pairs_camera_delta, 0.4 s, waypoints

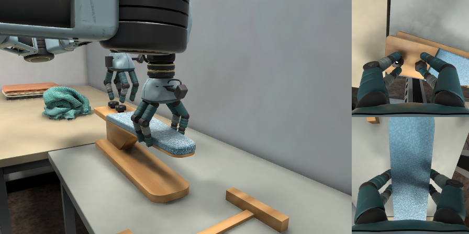R -33 42 648, -1 97 25, -84 13 -53, 62, tips 19 -38 131, 19 40 131, -19 43 131, -19 -43 131. L -168 -65 880, -1 97 25, 71 18 -68, 38, tips 18 27 131, 19 -27 131, -19 -27 131, -19 27 131. Base. Camera 1115, 1 -97 -25

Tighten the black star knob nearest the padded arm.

R: position x=+0 y=+0 z=+0 rotation rx=+0.0 ry=-0.2 rz=+0.0 grip=-15 thumb thumb_x=+0 thumb_y=+21 thumb_z=-4 index index_x=+0 index_y=-36 index_z=-10 middle middle_x=+0 middle_y=-39 middle_z=-10 ring ring_x=+0 ring_y=+40 ring_z=-11 | L: position x=+16 y=+20 z=-22 rotation rx=-0.1 ry=+2.6 rz=+0.3 grip=+1 thumb thumb_x=+0 thumb_y=+0 thumb_z=+0 index index_x=+0 index_y=+0 index_z=+0 middle middle_x=+0 middle_y=+1 middle_z=+0 ring ring_x=+0 ring_y=+0 ring_z=+0 | base forward=+0 left=+0 turn_left=+0.0
